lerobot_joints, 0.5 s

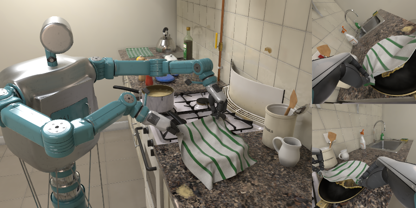R joints 88 5 -85 93 -153 71 -47, 566 142 1039, 27 69 -67, 93 -37 0, 0, tips 13 41 125, 17 50 125, 6 45 63. L joints 89 48 -66 69 80 -64 -3, 655 338 1036, 4 -1 -100, -93 35 -4, 0, tips 13 -37 124, 17 -49 125, 7 -45 63. Torso joints 292. Camera 1048 -701 1592, -51 75 -41, 84 55 -3
{"right_j1.pos": 88.2, "right_j2.pos": 5.1, "right_j3.pos": -85.1, "right_j4.pos": 92.8, "right_j5.pos": -152.9, "right_j6.pos": 70.9, "right_j7.pos": -47.4, "right_grip.pos": 0, "right_thumb_x.pos": 12.9, "right_thumb_y.pos": 41.2, "right_thumb_z.pos": 124.5, "right_index_x.pos": 17.1, "right_index_y.pos": 50.5, "right_index_z.pos": 125.4, "right_middle_x.pos": 6.3, "right_middle_y.pos": 44.7, "right_middle_z.pos": 62.6, "left_j1.pos": 88.6, "left_j2.pos": 48.4, "left_j3.pos": -65.8, "left_j4.pos": 69.1, "left_j5.pos": 79.7, "left_j6.pos": -64.3, "left_j7.pos": -3.0, "left_grip.pos": 0, "left_thumb_x.pos": 13.3, "left_thumb_y.pos": -37.1, "left_thumb_z.pos": 124.0, "left_index_x.pos": 17.2, "left_index_y.pos": -48.9, "left_index_z.pos": 124.8, "left_middle_x.pos": 6.6, "left_middle_y.pos": -44.9, "left_middle_z.pos": 62.9, "t1.pos": 292.4}

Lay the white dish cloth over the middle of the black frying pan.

{"right_j1.pos": 85.7, "right_j2.pos": 1.5, "right_j3.pos": -89.1, "right_j4.pos": 97.0, "right_j5.pos": -155.1, "right_j6.pos": 77.3, "right_j7.pos": -44.1, "right_grip.pos": 0, "right_thumb_x.pos": 20.2, "right_thumb_y.pos": 77.7, "right_thumb_z.pos": 104.6, "right_index_x.pos": 24.3, "right_index_y.pos": 14.8, "right_index_z.pos": 103.5, "right_middle_x.pos": 6.3, "right_middle_y.pos": 44.7, "right_middle_z.pos": 63.0, "left_j1.pos": 85.7, "left_j2.pos": 53.4, "left_j3.pos": -66.8, "left_j4.pos": 75.7, "left_j5.pos": 80.7, "left_j6.pos": -69.4, "left_j7.pos": -2.0, "left_grip.pos": 0, "left_thumb_x.pos": 19.6, "left_thumb_y.pos": -71.9, "left_thumb_z.pos": 106.2, "left_index_x.pos": 24.0, "left_index_y.pos": -16.4, "left_index_z.pos": 104.5, "left_middle_x.pos": 6.6, "left_middle_y.pos": -45.0, "left_middle_z.pos": 62.9, "t1.pos": 292.5}
